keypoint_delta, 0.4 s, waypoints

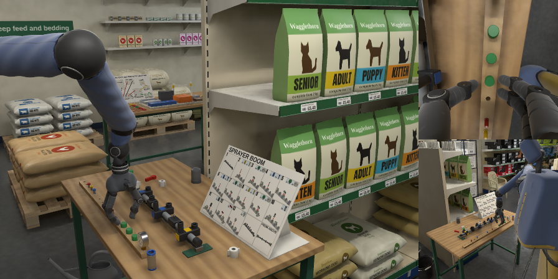R -328 671 1307, 0 100 0, -84 0 -54, 40, tips 0 -32 176, 15 30 178, -15 30 178. Base. Camera 1584, 0 28 96, 100 1 0

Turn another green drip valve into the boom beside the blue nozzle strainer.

R500521501503499502495499497t500500500i500500500m500500500 B500500500
